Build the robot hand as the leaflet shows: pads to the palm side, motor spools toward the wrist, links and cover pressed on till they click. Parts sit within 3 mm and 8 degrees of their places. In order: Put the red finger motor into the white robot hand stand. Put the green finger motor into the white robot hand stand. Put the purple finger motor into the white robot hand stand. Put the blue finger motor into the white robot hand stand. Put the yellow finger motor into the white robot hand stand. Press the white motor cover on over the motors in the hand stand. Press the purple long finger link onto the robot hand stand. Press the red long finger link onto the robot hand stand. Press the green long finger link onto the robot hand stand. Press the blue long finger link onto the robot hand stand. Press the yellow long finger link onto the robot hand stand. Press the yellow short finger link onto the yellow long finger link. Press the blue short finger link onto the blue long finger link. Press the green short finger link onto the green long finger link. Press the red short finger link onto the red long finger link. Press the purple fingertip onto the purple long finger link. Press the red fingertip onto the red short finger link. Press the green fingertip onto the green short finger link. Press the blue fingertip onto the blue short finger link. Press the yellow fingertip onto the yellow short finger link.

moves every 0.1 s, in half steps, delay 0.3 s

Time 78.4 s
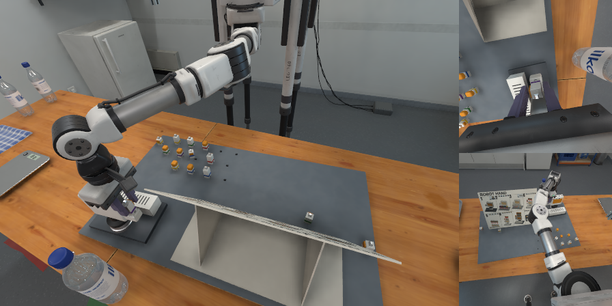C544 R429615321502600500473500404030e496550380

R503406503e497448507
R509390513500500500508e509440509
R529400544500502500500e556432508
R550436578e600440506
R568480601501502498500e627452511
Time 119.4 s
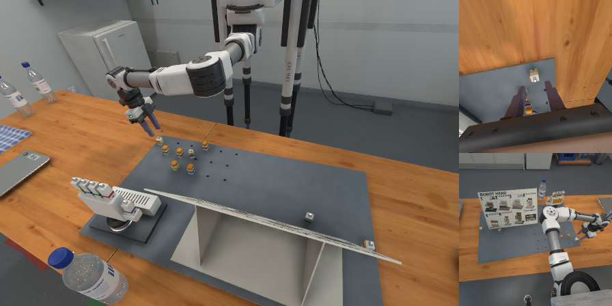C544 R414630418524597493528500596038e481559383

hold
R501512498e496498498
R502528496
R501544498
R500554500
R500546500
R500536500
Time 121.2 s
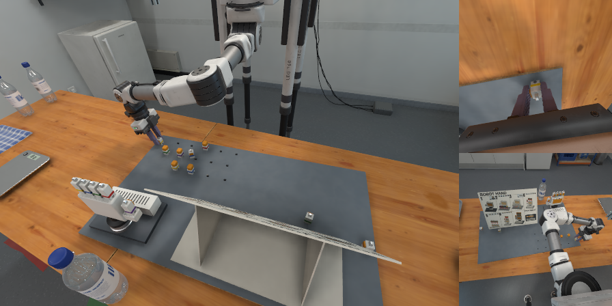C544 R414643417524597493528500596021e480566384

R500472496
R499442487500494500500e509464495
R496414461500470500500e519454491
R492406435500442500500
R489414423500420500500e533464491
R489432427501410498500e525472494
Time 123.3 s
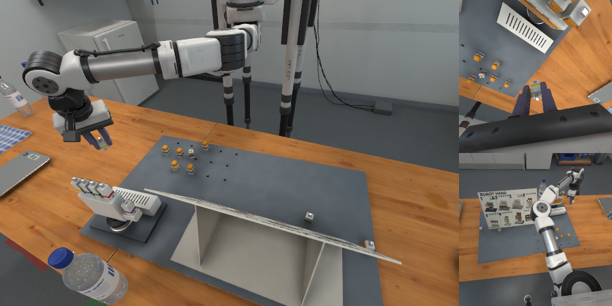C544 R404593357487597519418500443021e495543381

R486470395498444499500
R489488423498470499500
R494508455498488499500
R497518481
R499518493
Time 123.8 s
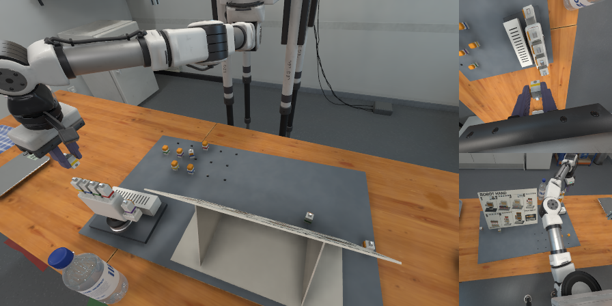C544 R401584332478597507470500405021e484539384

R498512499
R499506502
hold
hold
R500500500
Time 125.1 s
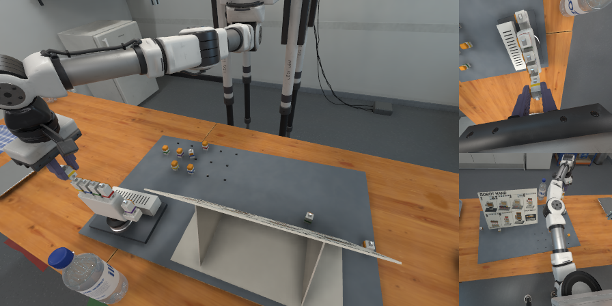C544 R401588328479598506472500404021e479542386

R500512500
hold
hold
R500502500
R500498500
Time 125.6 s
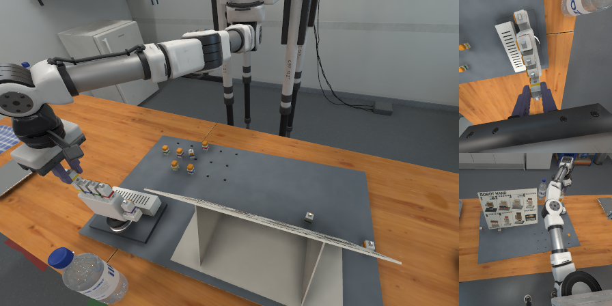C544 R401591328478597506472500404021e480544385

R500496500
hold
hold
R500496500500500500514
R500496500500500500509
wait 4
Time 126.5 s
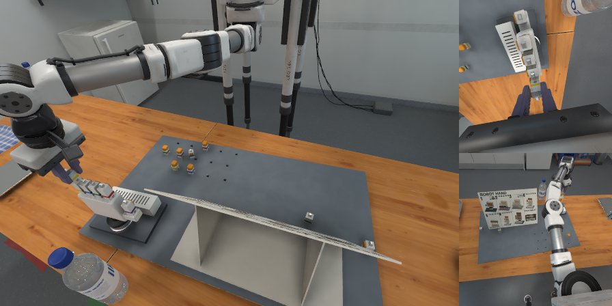C544 R401591328479597506472500404021e480544385

hold
hold
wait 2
R500476500
R502446501
R507410510500510500500
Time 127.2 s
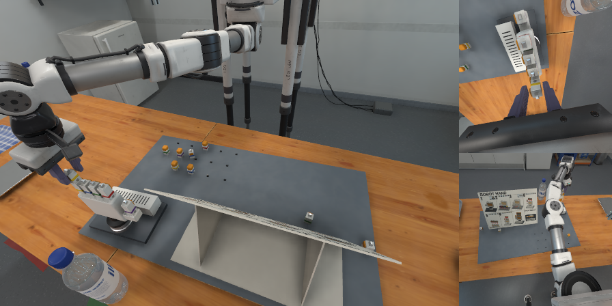C544 R401591328479597506472500404030e480544385

R516394523500522500508e494444517
R535402553500546500500
R557426578500566500500
R571468596500582500500
R574504599500590500500e610496480
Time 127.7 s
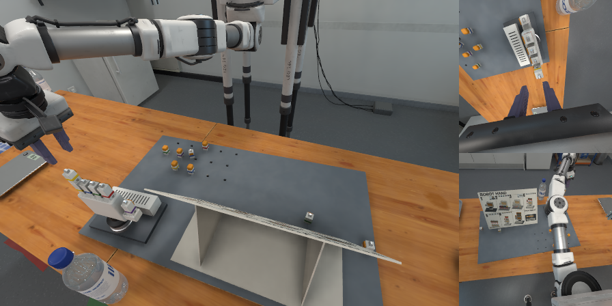C544 R403573331479597508463500407030e478537387

R571534600502592501500e598510483
R571546596502592501500e584520485
R569558590503592499500e571532488
R567566585503594499500e560538490
R563574583503594499500e551544490
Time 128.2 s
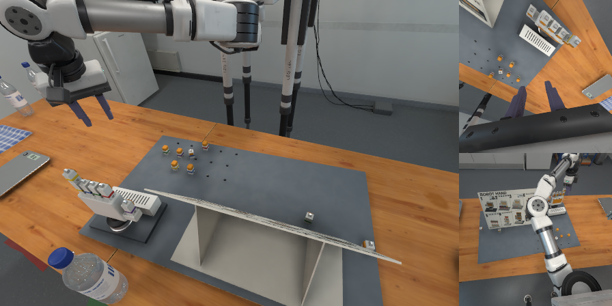C544 R418569352488598519414500449038e503531383

R561576578502592501500e544544491
R558582575502592501500e538522498
R556586569501592498500e535514500
R554590566501592498500e527522499
R550594560501590498500e524542495
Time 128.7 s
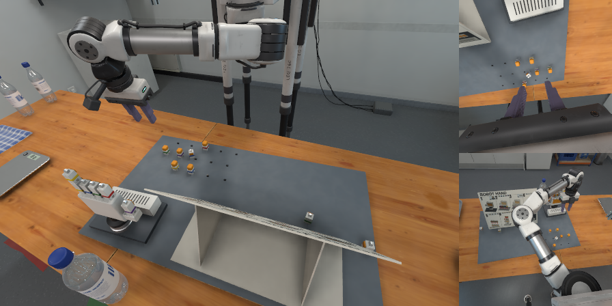C544 R436587375508597522406500534038e518540380

R545604556503586499500e518550495
R541608549500576500500e515552496
R530608540500556500500e511552496
R521596527500534500500e508548497
R509572513500516500500e501536498
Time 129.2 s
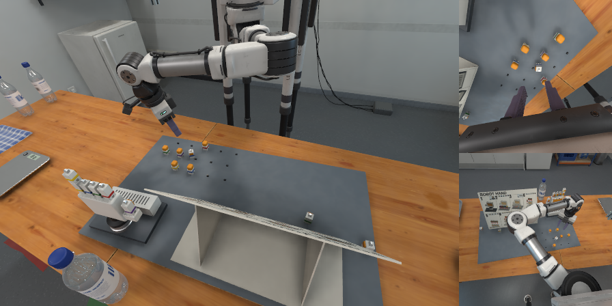C544 R448611391522597510457500590038e525547380

R504548506e498526499
R500522500500500500500e498514499
Re500504500
hold
hold
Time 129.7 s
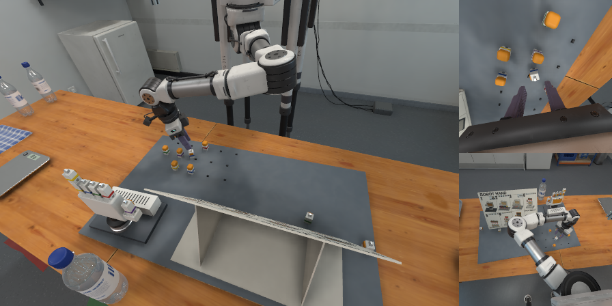C544 R452630396524597505478501598038e526558379

hold
R500500500
hold
R500508500
R500520500
R498536499
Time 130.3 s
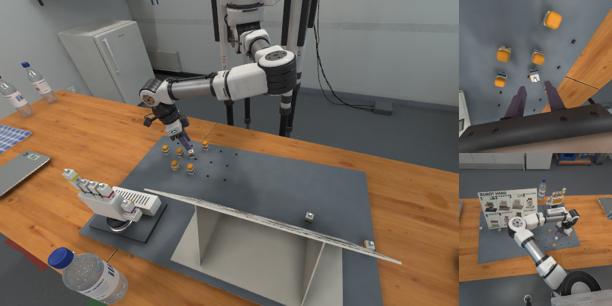C544 R452630396524597505478501597038e526559379

R498548499
R500550500e496524500
R500542500e496518500
R500528500e496510500
hold
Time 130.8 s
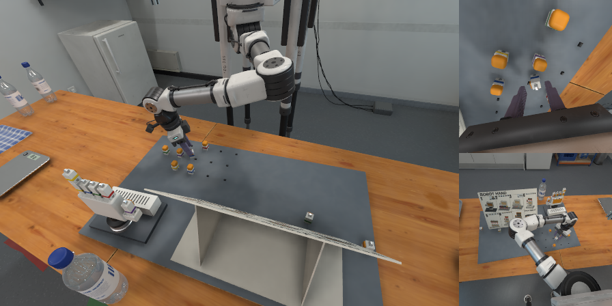C544 R452638395524597505478501597038e525562379

hold
hold
R500500500500500500462
hold
hold
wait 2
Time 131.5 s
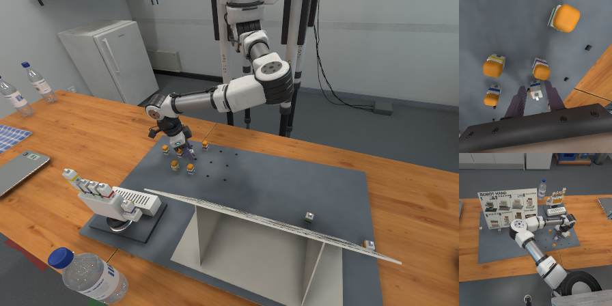C544 R452643396524597505478501598038e525565379

hold
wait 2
R499474497500498500500
R495446491500494500500
R480418471500474500500
R468406450500452500500
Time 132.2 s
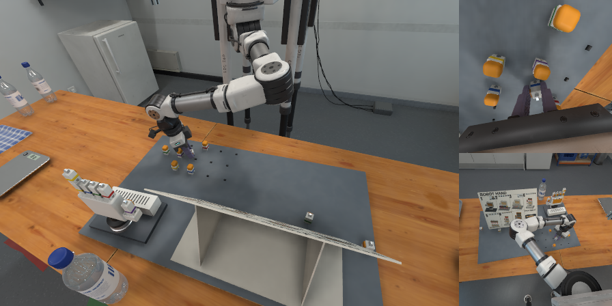C544 R452643396524597505478501598021e525565379

R459410440500428500500e487458499
R457422439500416500500e489462500
R456434438500408500500e483474499
R455438436502408501500e485478500
R453442435500408500500e485478500
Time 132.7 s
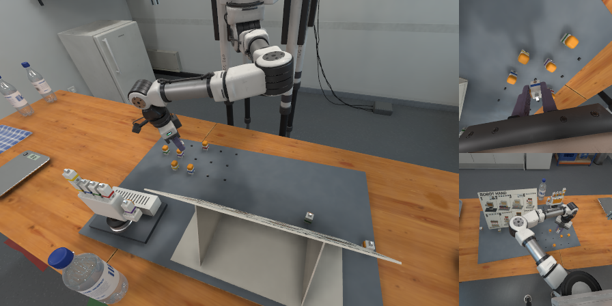C544 R447624387521597512449501586021e524557379

R454444433500408500500e482476501
R452444432500408500500e478472501
R451446429499408502500e479472502
R450446427497408501500e475474502
R451450425498408499500e468474503
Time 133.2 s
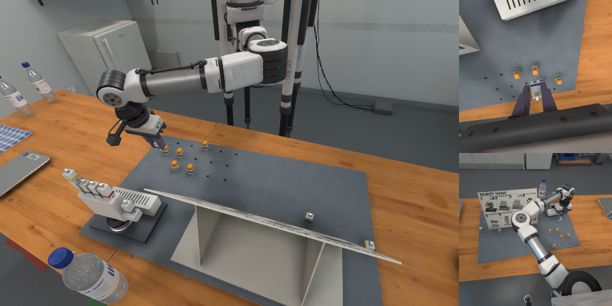C544 R435608371506597523403501523021e519551379

R451452425500408500500e465472504
R450454422500408500500e458470505
R448454415498408499500e448470507
R446454412498412499500e432474509
R446458412498428499500e415484512
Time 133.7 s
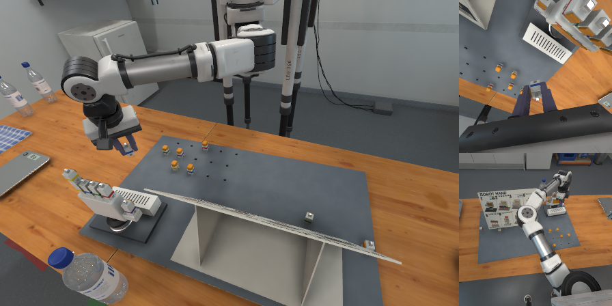C544 R423595353488597520416501446021e511544379

R450468416500450500500e400496518
R464488440498474499500
R479508464
R491518485
R498518495
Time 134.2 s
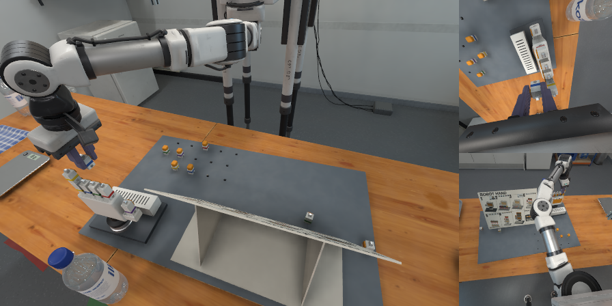C544 R411585333479597509465501406021e492539382

R500512500500500500500
R500508500
hold
hold
hold
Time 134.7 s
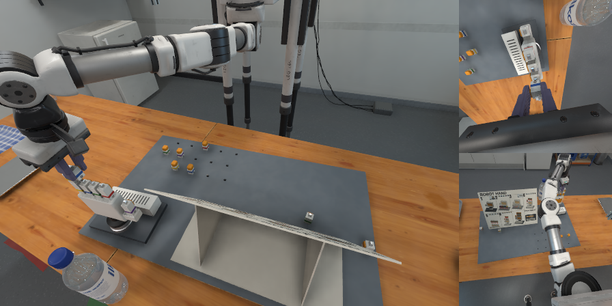C544 R407587327479597506472500404021e486541384

R503504499
R503510499499500502500
R503516499
R500520500
R500520500
R500518500
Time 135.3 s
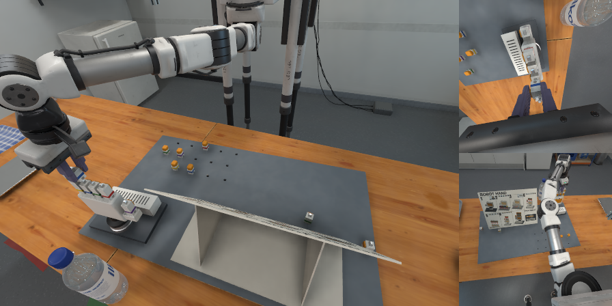C544 R407588327478597506472500404021e486542383

hold
R500510500
hold
hold
R500504500
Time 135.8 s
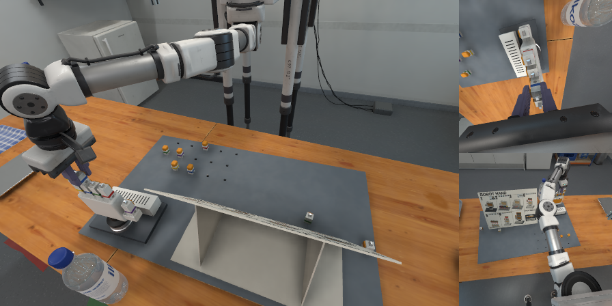C544 R407591326477597506472499404021e488544382

R500498500
R500496500
hold
hold
R500496500500500500515
R500496500500500500509
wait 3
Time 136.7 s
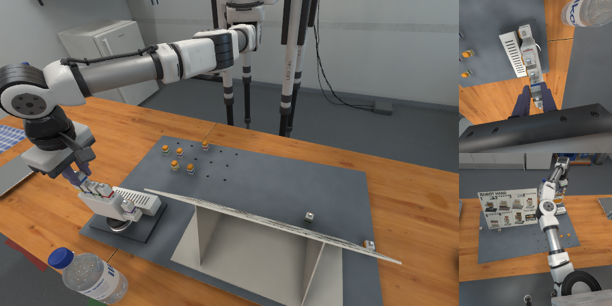C544 R407591326478597506472500404021e488544383

hold
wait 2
R500474500
R506446501500502500504
R541426501500510500500e525460503
R581430500499522497500e563458498
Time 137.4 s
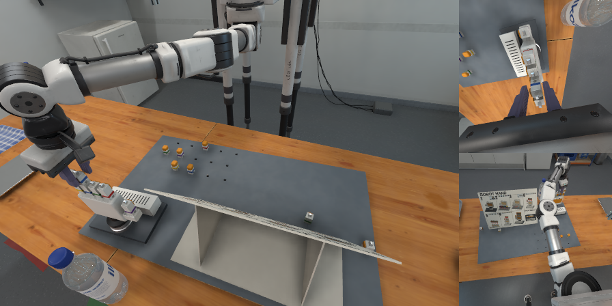C544 R407591326478597506472499404030e487543383

R619456499499542497500e594470490
R635484502497562497500e604488488
R640508502497580497500e599504490
R635518502495592496500e588508496
R631524502495598496500e581510500
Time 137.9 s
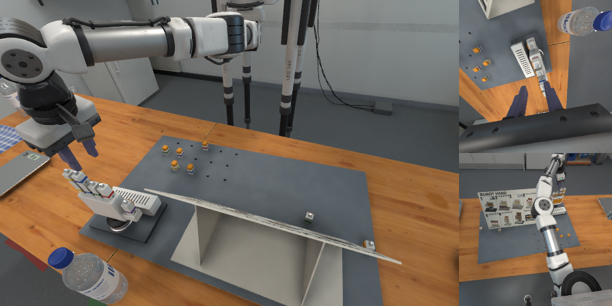C544 R421576326480598508458499409034e497535382

R630528499494598495500e580512503
R629532497493596497500e583514507
R626534498492596499500e585514510
R623536499494596499500e590514519
R623538499494596499500e590516523
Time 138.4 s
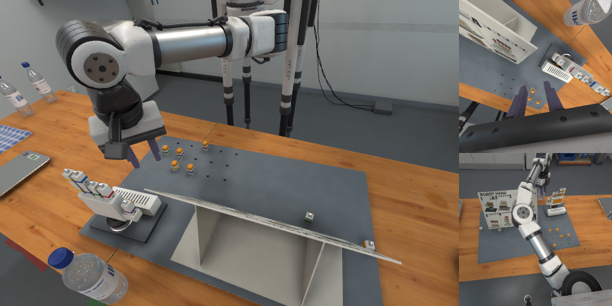C544 R454580327493599515407499464034e521537381

R622542496493596501500e591520528
R621542495492598503500e591524532
R619544495494598504500e588526538
R616546496496596505500e583530540
R614550497496596505500e578532542
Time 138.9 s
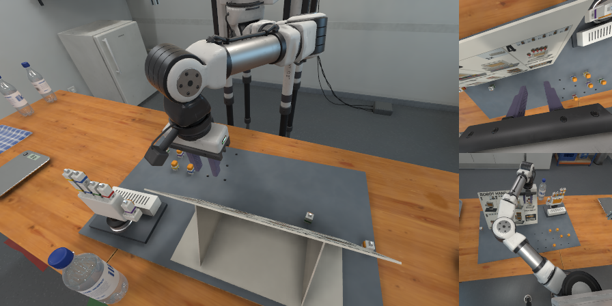C544 R486590326505599510411500545034e544541386

R612554496496596505500e575534547
R612556496496596505500e570538549
R611560497498594505500e562538548
R611570497499588506500e554542546
R609578497500576504500e545546542
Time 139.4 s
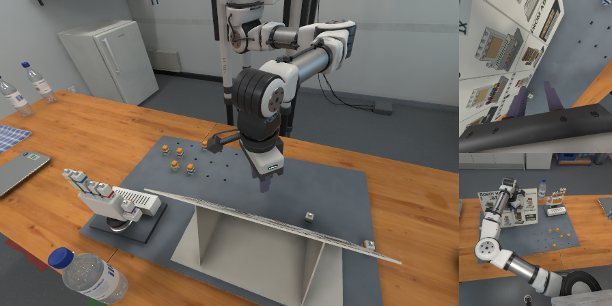C544 R515602325505600502475500597034e565549396

R593584498500554504500e533548533
R572582500499532502500e521542522
R542568499500516500500
R518546499
R503526499
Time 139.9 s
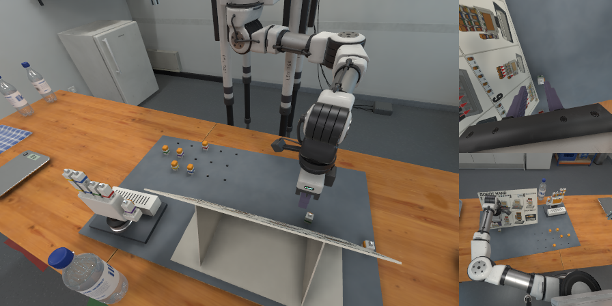C544 R542620324501600500542500591034e578560407

R500510500
hold
hold
hold
R499512502
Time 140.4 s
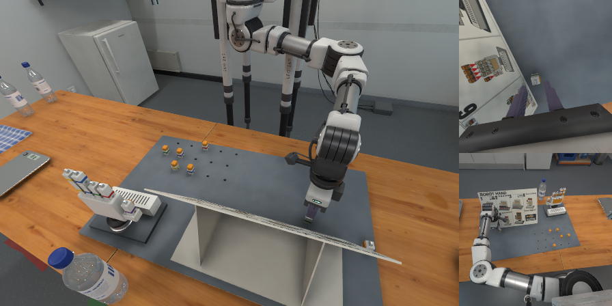C544 R548631324501600500549499587034e579565409

R498526504
R499544502
R500552500
R500550500
R500536500
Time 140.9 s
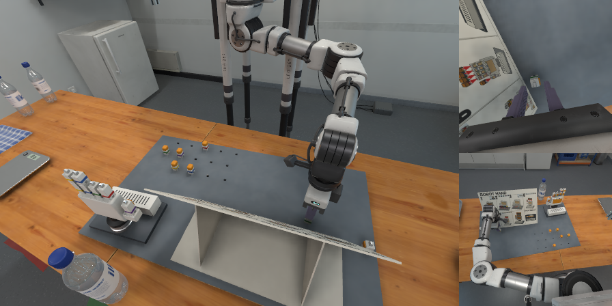C544 R548634325501600500549500587034e579567409

R497520501
R500506500
hold
R500498500500500500466
R500500500
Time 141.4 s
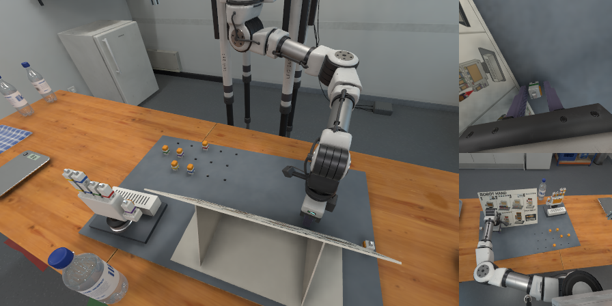C544 R547643325501600500549499587034e578572409

hold
hold
hold
hold
hold
hold
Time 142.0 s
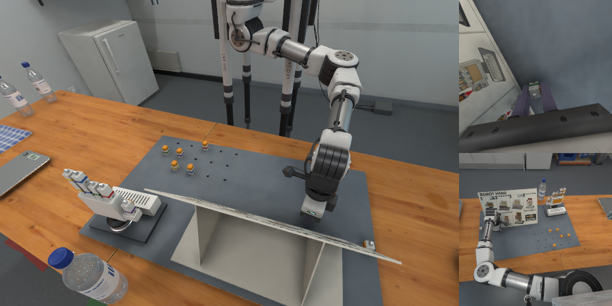C544 R547643325501600500549499587021e578573409

R498472499
R496442500
R482406501
R462388501500498500500e498444490
R438380501e489436482
R419388500500496500500e476442470
R403404502502494501500e466448465
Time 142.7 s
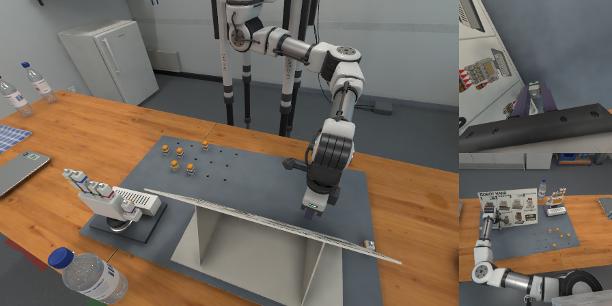C544 R546633325501600500548500588021e579568409

R390416501502492501500
R381426501500492500500
R377434499500494500500
R375444500500494500500e434470452
R371450499500492500500e422466449
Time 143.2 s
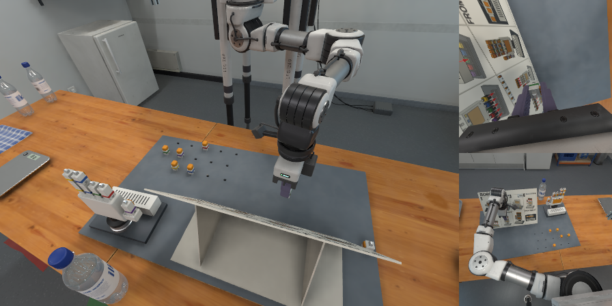C544 R525607325501600500544500590021e572554402

R366456501500492500500e418468454
R366462501500494500500e409476454
R364466500500494500500e401480457
R364470500500492500500e397480465
R362474499499492502500e390482468
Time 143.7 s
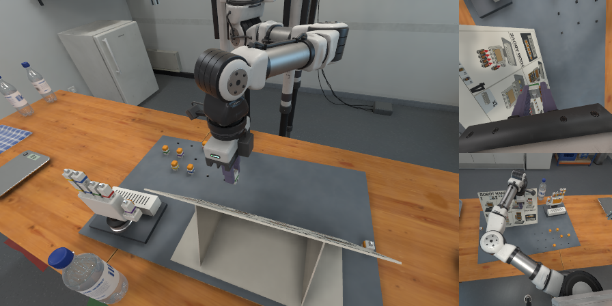C544 R493592325501600500538500592021e554546390

R362476499499494502500e384486474
R362480499500494500500e375492481
R362486499500492500500e369492489
R362492499e364492500
R362494499497496501500e357496510
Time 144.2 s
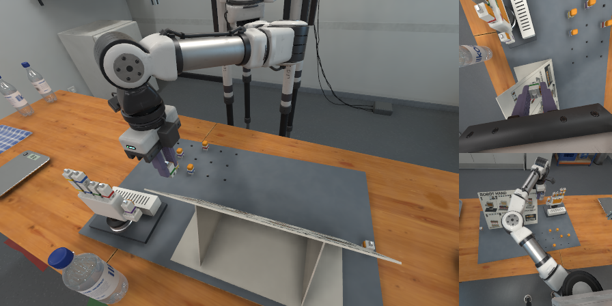C544 R458585325501600500533500594021e527542381

R371500499497496501500e359500522
R388508500
R424516498
R459522499
R486524496
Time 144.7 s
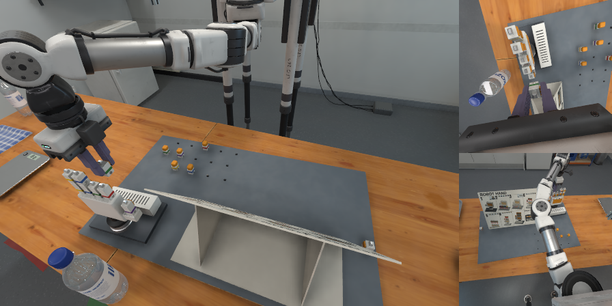C544 R424582325501600500528500596021e491540382

R497520497
R501512498
hold
hold
R500502500
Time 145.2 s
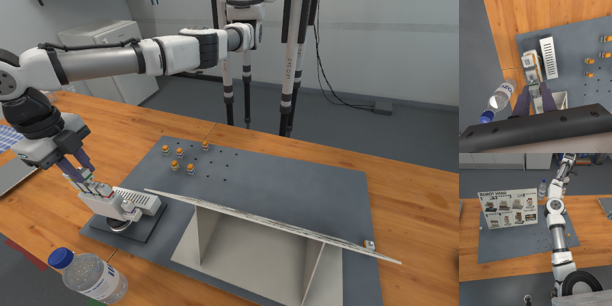C544 R413587325501600499528500596021e478543385

hold
hold
hold
R499502502502498501500
R499506502
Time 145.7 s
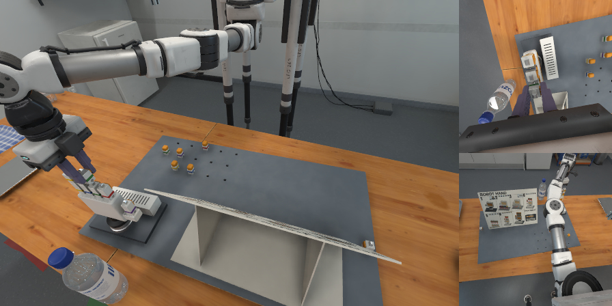C544 R413588325501600499528501596021e479543385

R499514502
R500518500
R500520500
R500516500
R500510500
hold
